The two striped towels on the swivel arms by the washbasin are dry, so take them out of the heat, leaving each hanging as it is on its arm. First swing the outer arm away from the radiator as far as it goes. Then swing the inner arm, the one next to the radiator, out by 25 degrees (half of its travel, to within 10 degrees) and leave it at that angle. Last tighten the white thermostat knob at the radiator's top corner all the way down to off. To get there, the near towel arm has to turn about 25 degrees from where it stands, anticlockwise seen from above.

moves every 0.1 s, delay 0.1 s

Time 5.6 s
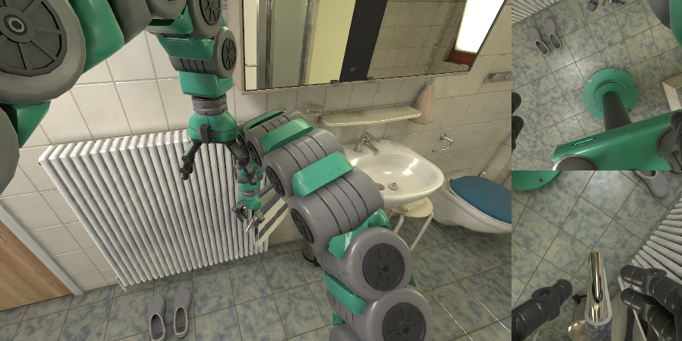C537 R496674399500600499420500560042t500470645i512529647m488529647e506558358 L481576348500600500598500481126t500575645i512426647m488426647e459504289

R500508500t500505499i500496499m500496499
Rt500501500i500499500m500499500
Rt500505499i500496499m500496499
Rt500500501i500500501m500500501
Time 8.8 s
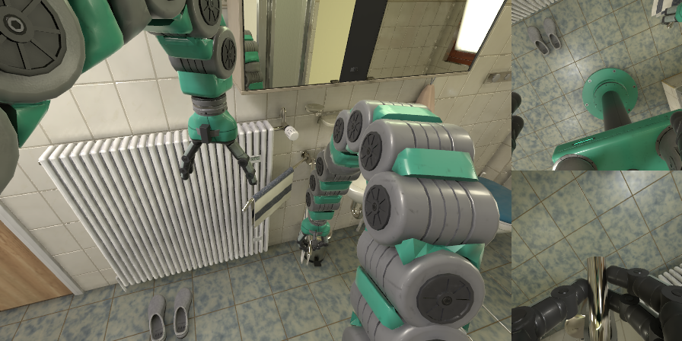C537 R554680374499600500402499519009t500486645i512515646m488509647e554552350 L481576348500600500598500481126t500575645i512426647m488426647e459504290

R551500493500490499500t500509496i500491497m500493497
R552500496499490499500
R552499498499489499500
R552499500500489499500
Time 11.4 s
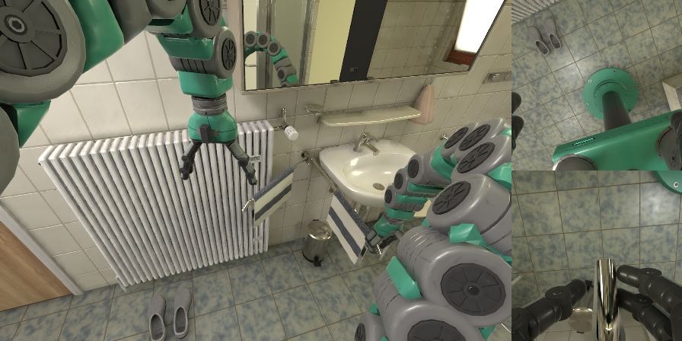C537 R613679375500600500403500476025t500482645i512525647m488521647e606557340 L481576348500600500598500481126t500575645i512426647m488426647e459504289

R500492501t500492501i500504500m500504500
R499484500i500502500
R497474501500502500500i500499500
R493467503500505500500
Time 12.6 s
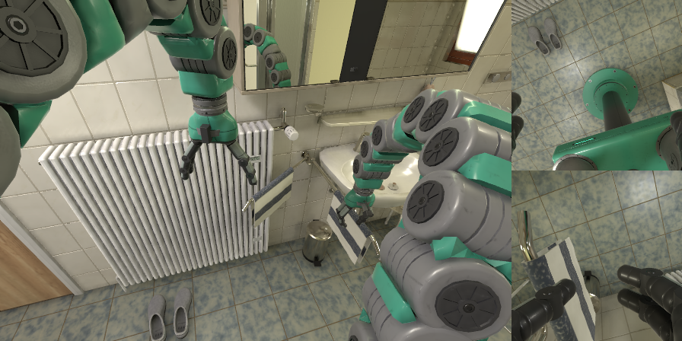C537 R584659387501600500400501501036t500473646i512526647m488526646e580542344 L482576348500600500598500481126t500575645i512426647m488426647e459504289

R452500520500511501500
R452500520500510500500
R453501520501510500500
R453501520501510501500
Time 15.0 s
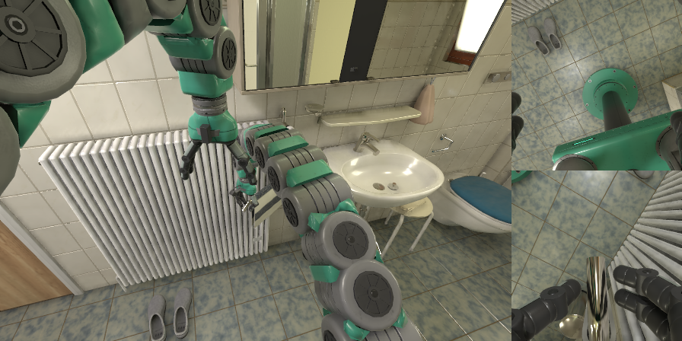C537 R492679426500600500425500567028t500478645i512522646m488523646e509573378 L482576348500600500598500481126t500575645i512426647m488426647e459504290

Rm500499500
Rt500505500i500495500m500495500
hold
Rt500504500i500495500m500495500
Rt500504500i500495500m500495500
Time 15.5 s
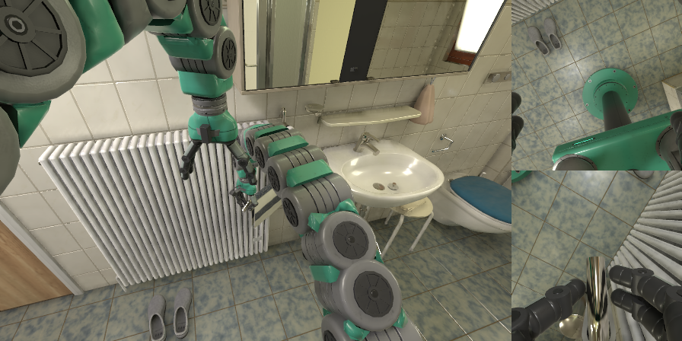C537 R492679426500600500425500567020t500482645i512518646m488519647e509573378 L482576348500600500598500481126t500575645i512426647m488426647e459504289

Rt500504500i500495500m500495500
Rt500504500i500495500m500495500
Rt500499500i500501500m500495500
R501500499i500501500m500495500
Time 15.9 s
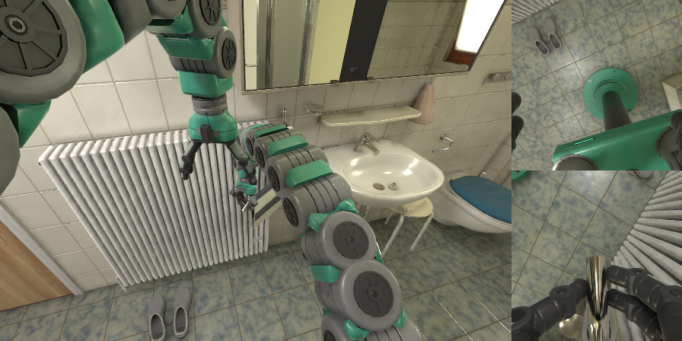C537 R492679426500600500425500567013t500485646i512515647m488514647e509573378 L482576348500600500598500481126t500575645i512426647m488426647e459504290

R505500495500498500500m500495500
R512500490500496500500m500498500
R521500483500494500500t500505499i500495499m500497499
R527500479500492500500t500509497i500492497m500495497
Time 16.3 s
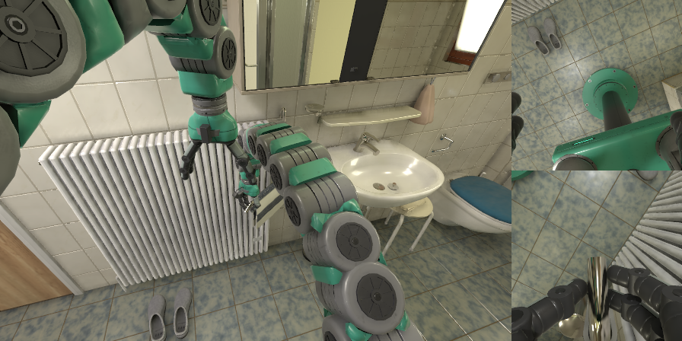C537 R496680423500600500423500564014t500483645i512517647m488511647e510571376 L482576348500600500598500481126t500575645i512426647m488426647e459504290

R534499475500490499500t500511495i500490496m500492496
R539499475500489499500t500509496
R543499475499488500500t500509496i500490496
R544498476499488500500i500490497e529487488
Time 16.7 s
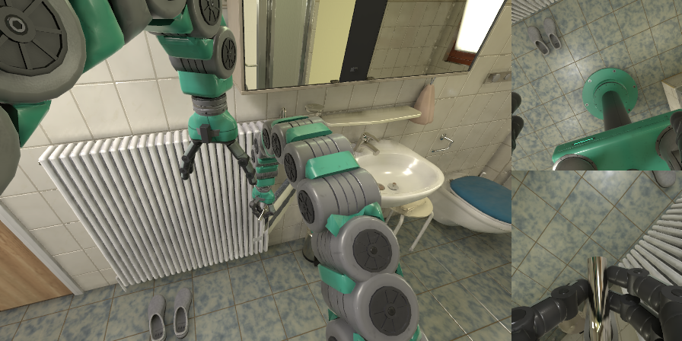C537 R511680412499600501414499551008t500487644i512515646m488509646e519564371 L482576348500600500598500481126t500575645i512426647m488426647e459504290

R544498478499488499500e529489489
R544498481499489499500t500507498i500492498m500495498
R537498486500490499500t500503499i500497499m500498499
R530499489499492499500t500499500i500500499m500501500
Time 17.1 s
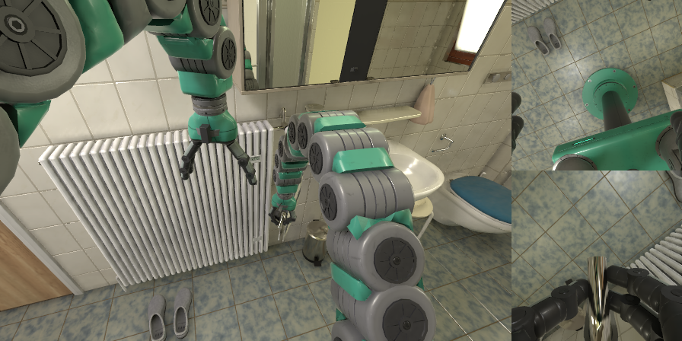C537 R530680404499600501407499536009t500487645i512516647m488509646e534559366 L482576348500600500598500481126t500575645i512426647m488426647e459504290

R520499493499495499500i500501500m500501500
R512499496t500498500i500501500m500502500
R505499498500499500500t500498500i500502500
Rt500495500i500505499m500506499
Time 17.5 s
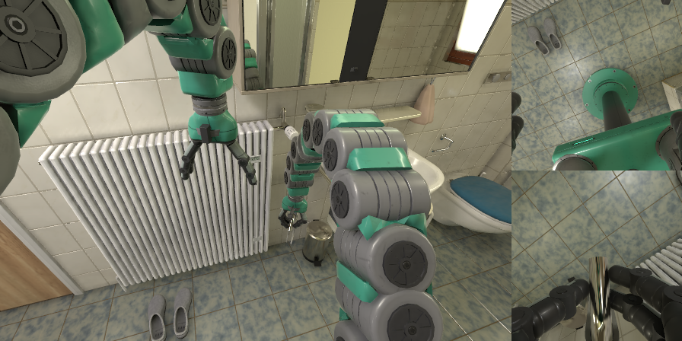C537 R538680401500600500404500530013t500485645i512518647m488512647e541558365 L482576348500600500598500481126t500575645i512426647m488426647e459504290

Rt500494500i500506499m500510499
Rt500494500m500511499
Ri500501500m500507500
R500499500t500496501i500500501m500504501
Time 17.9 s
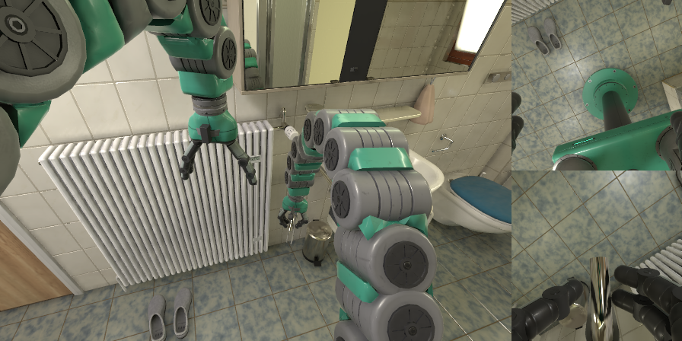C537 R538679401500600500404500529027t500479645i512524646m488522646e542558364 L482576348500600500598500481126t500575645i512426647m488426647e459504290

R500493500t500491501i500505501m500506501
R500485500501499500500t500487500i500511500m500511500
R500478500505498499500t500483500i500516500m500516500
R501474500510496499500t500487500i500513500m500513500
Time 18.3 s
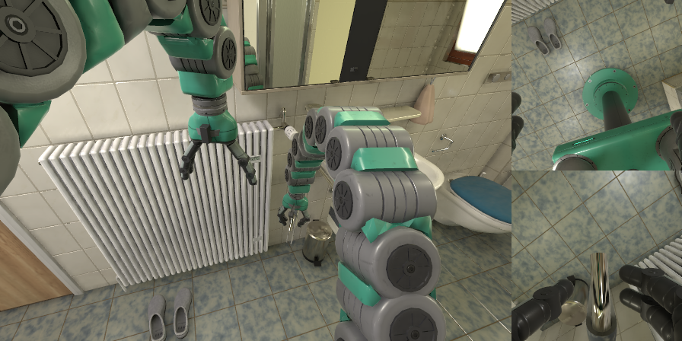C537 R538675401500600502404499528045t500468646i512530647m488530646e542555363 L482576348500600500598500481126t500575645i512426647m488426647e459504290

R501471501514495500500
R502468503516494500500
R503466507517495499500
R504468509517495499500
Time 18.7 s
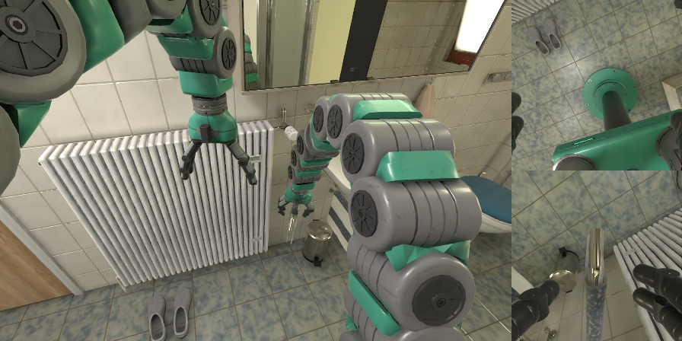C537 R538662402500597523402495520065t500458646i512540647m488540647e542545350 L482576348500600500598500481126t500575645i512426647m488426647e459504290

R505469512517495500500
R506470514517496500500
R507471518518496500500
R508473520518496499500
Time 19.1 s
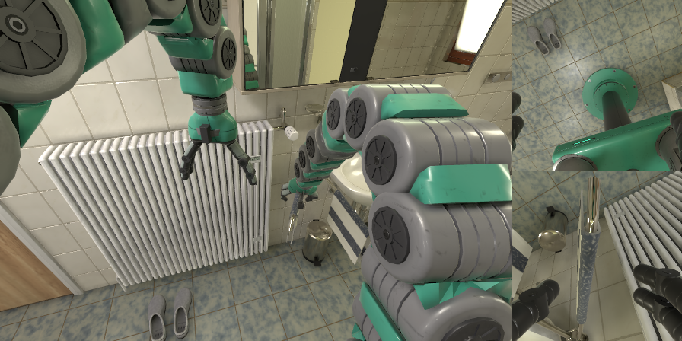C537 R541648409498588548401491512065t500458646i512540647m488541647e545537337 L481576348500600500598500481126t500575645i512426647m488426647e459504290

R508475521518496499500
R508474524518496500500
R508476528518496500500
R507478530518496499500
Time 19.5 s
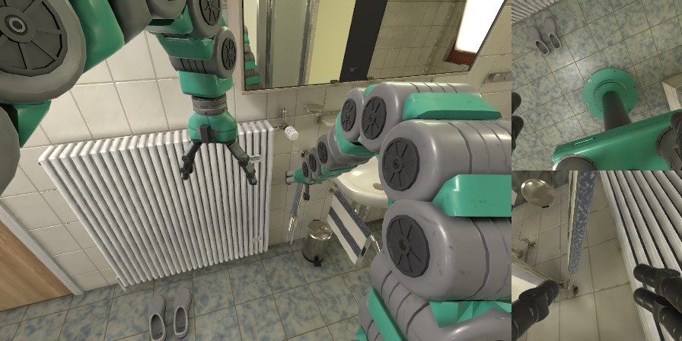C537 R544636419495572569401490503065t500458646i512540647m488541647e549536332 L482576348500600500598500481126t500575645i512426647m488426647e459504290

R507480532518496499500
R506481533519496499500e516513513
R506484535519495500500e519517517
R505486537518495500500e517520522
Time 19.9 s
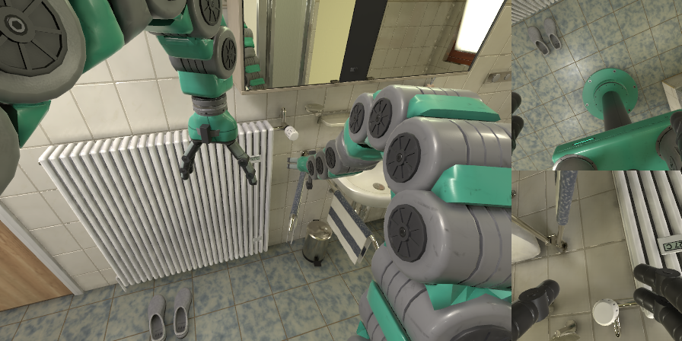C537 R547627434491552585400492495065t500458646i512540647m488541647e554539336 L482576348500600500598500481126t500575645i512426647m488426647e459504289

R503489538518495500500
R501491539519495500500
R499493539519494500500
R497497539518494500500
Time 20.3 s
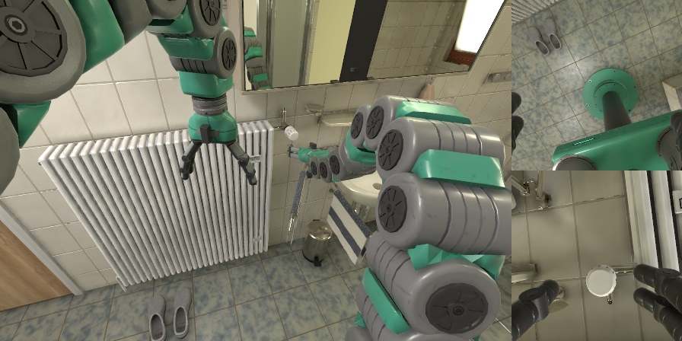C537 R547621451484529594401495485065t500458646i512540647m488541647e560548346 L482576348500600500598500481126t500575645i512426647m488426647e459504289

R495499537518494501500e511538535
R493502536517494501500
R492503533513495501500
R491503529508497501500
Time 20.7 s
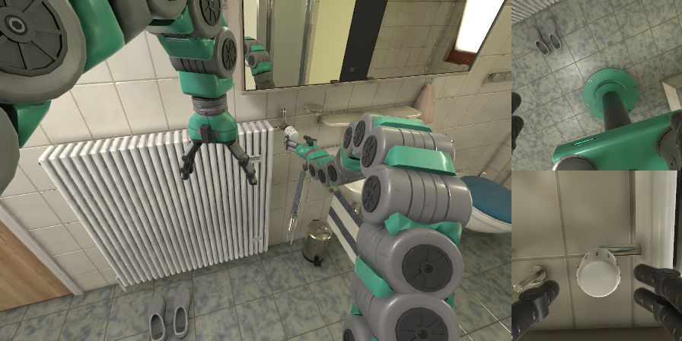C537 R545620467475506597403499475065t500458646i512540647m488541647e564563361 L482576348500600500598500481126t500575645i512426647m488426647e459504289

R494502523504499500500
R495502515502500500500
R497501508
hold
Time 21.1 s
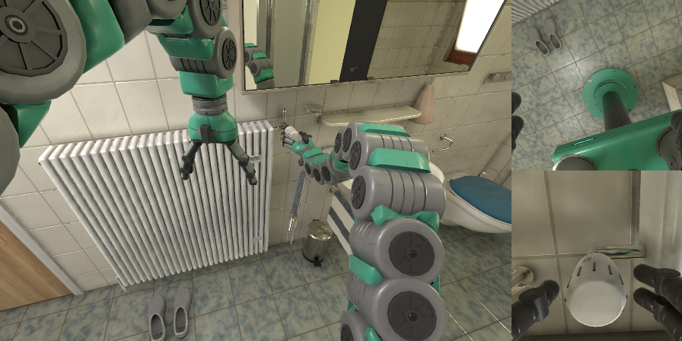C537 R542620476473500596404500473065t500458646i512540647m488541647e563570369 L482576348500600500598500481126t500575645i512426647m488426647e459504289

hold
hold
R501501501
Rt500504500i500497500m500497500
R501501501t500502500i500498500m500498500
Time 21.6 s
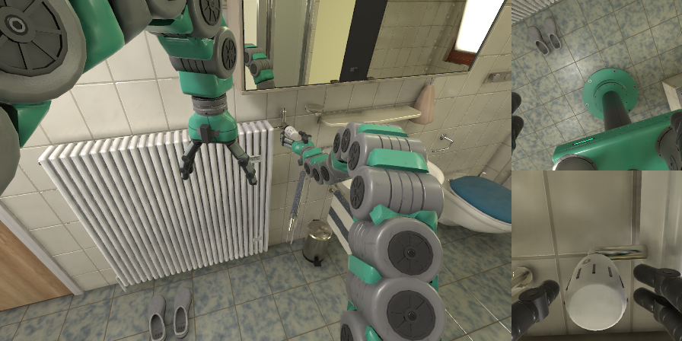C537 R542620476473500596404500473065t500458646i512540647m488541647e563571369 L482576348500600500598500481126t500575645i512426647m488426647e459504290

Rt500505500i500495500m500495500
Rt500505500i500495500m500495500
Rt500505500i500495500m500495500
Rt500505500i500494500m500495500
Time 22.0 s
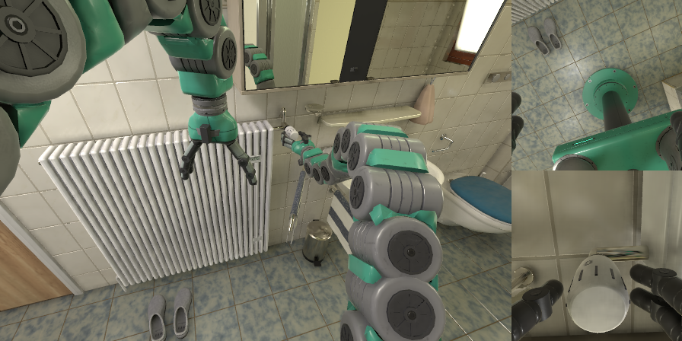C537 R542620477473500596404500473057t500463646i512536647m488537647e563571370 L482576348500600500598500481126t500575645i512426647m488426647e459504290

Rt500505500i500494500m500495500
Rt500505500i500494500m500495500
Rt500506500i500494500m500495500
Rt500506500i500494500m500495500
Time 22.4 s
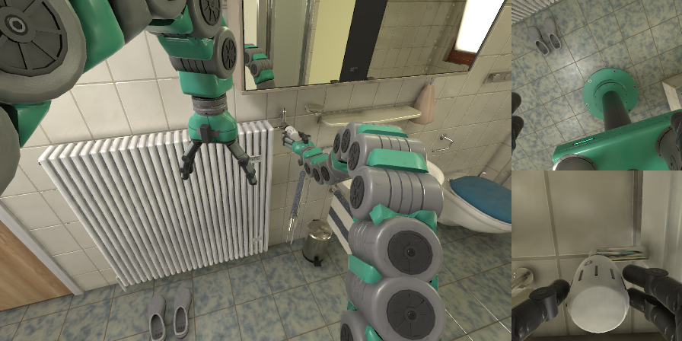C537 R542620477473500596404500473045t500468646i512530647m488531647e563571370 L482576348500600500598500481126t500575645i512426647m488426647e459504290

Rt500501500i500498500m500499500
Rt500507498i500494498m500495499
Rt500513496i500490497m500491498
Rt500518494i500486496m500487497
R500500500499500502500
R500500500496500513500t500517495i500486496m500487497
R500500500493500526500
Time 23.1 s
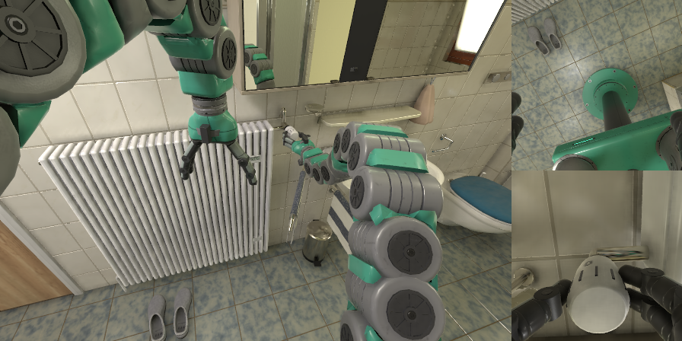C537 R542620477473500596404499473039t500472645i512527647m488528647e563571370 L482576348500600500598500481126t500575645i512426647m488426647e459504290

R500499500490500538500
R500499500487500547500
R500499500486500550500
R501499500486500551500
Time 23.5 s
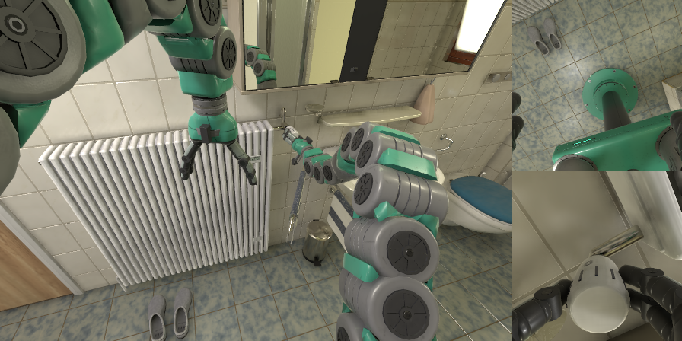C537 R542620477473500596419446477039t500472645i512527647m488528647e569572368 L482576348500600500598500481126t500575645i512426647m488426647e459504290

R501499500486500551500
R501499500486500551500
R502499500486500551500
R502500500486500551500 L500500500
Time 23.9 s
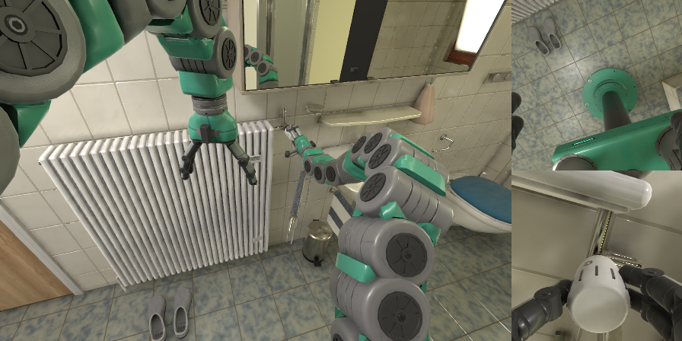C537 R542620477473500596480402494039t500472645i512527647m488528647e575576366 L482576348500600500598500481126t500575645i512426647m488426647e459504290

R502500500486500551500
R502500500486501551500
R503500500485501551500
R503501500486500549500
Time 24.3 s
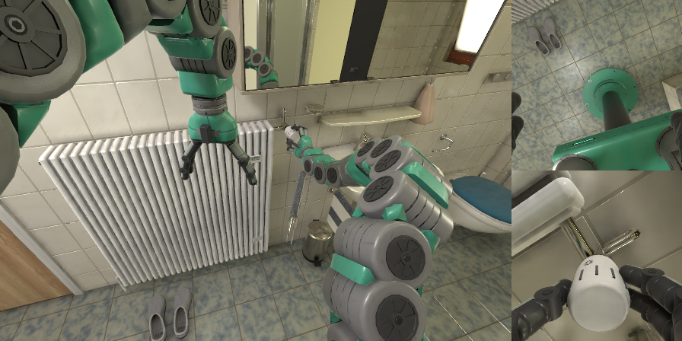C537 R542620477473500596553416515039t500472645i512527647m488528647e577579364 L481576348500600500598500481126t500575645i512426647m488426647e459504290

R502501500489500539500
R502502500492500527500
R502502500496500515500
hold
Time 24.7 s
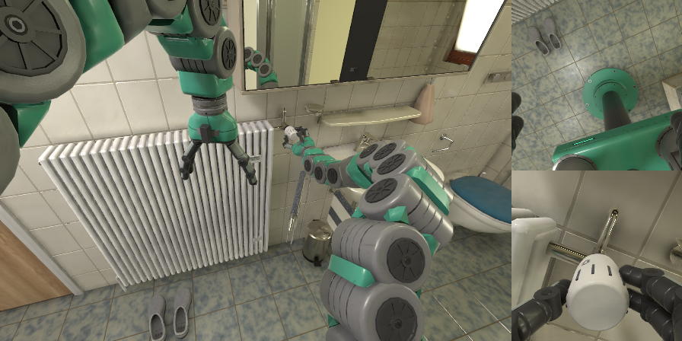C537 R542620477473500596589462525039t500471646i512527647m488527647e578581363 L482576348500600500598500481126t500575645i512426647m488426647e459504290

R501500500
hold
Rt500513496i500489497m500492498
Rt500505499i500496499m500497499
Rt500499500i500501500m500501500
Rt500499500m500502500
Rt500499500i500502500m500503500
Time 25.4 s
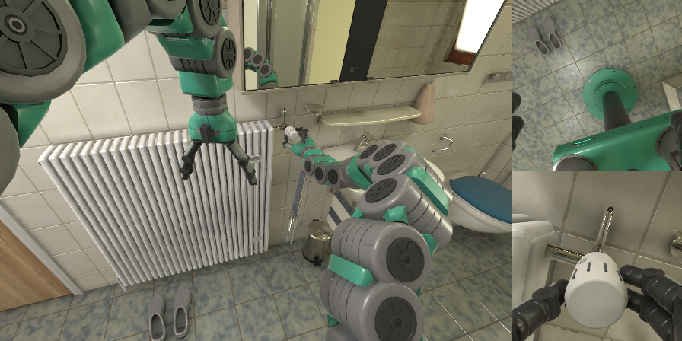C537 R542620477473500596591466526041t500469646i512528647m488527646e578581363 L481576348500600500598500481126t500575645i512426647m488426647e459504289

Rt500499500i500502500m500503500
Rt500495500i500506500m500506500
hold
Rm500504500
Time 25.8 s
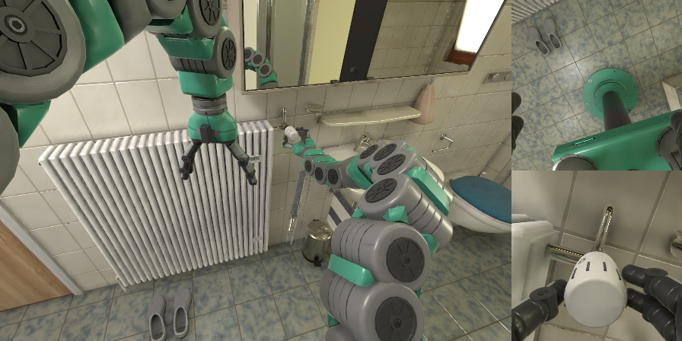C537 R542620477473500596591467526046t500467646i512531647m488530646e578581363 L481576348500600500598500481126t500575645i512426647m488426647e459504289

Rt500499500
R500500499t500498500i500503500m500503500
R502500493t500493500i500508500m500509500
R504500485t500488500i500513500m500514500
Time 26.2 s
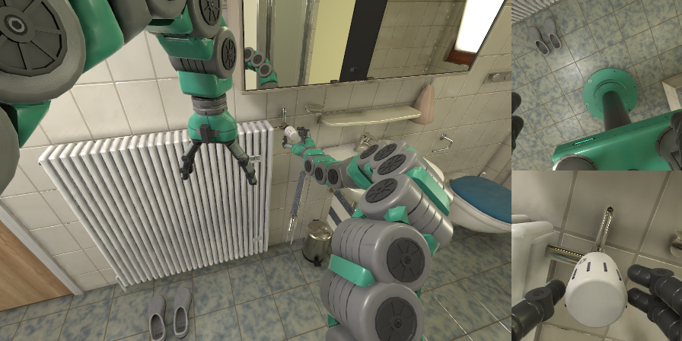C537 R542620476473500596591467526055t500463646i512535647m488535646e578581363 L481576348500600500598500481126t500575645i512426647m488426647e459504289

R507499475t500487500i500514500m500514500e519495483
R510500467m500510500e524493479
R512501459
R514500456
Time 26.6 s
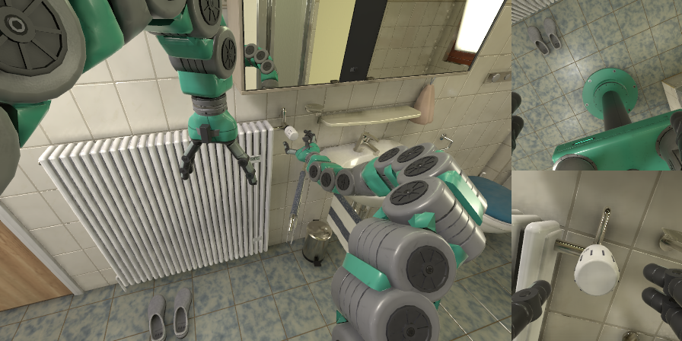C537 R546620464474500596591467525083t500450646i512549647m488549647e585580356 L481576348500600500598500481126t500575645i512426647m488426647e459504290

R513499458
R510500464
R508501472500499500500
R507501481e517506482
